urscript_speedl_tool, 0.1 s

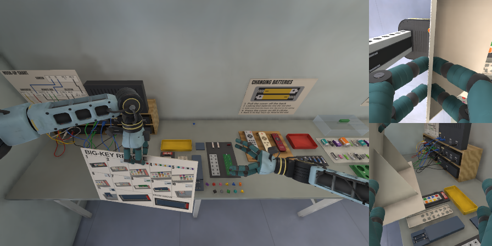R 204 522 321, -91 17 37, 37 0 93, 112, tips 19 -66 131, 19 66 131, -19 67 131, -19 -66 131. L -163 477 279, -3 96 -27, 8 27 96, 0, tips 18 6 130, 19 -7 130, -19 -9 129, -19 4 131. Base. Head 6 46. Camera 1631, 0 72 69, 100 0 0

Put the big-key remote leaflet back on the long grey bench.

speedl(in_tool([0.000, 0.000, 0.000, 0.00, 0.00, 0.00]), a=5) # right
rq_move(0) # right
set_thumb([0.000, 0.000, 0.000]) # right
set_index([0.000, 0.000, 0.000]) # right
set_middle([0.000, 0.000, 0.000]) # right
set_ring([0.000, 0.000, 0.000]) # right
speedl(in_tool([0.000, 0.000, 0.000, 0.00, 0.00, 0.00]), a=5) # left
rq_move(254) # left
set_thumb([0.000, 0.000, 0.000]) # left
set_index([0.000, 0.000, 0.000]) # left
set_middle([0.000, 0.000, 0.000]) # left
set_ring([0.000, 0.000, 0.000]) # left
set_base([0.021, 0.276, 0.07])
set_head([0.00, 0.00])
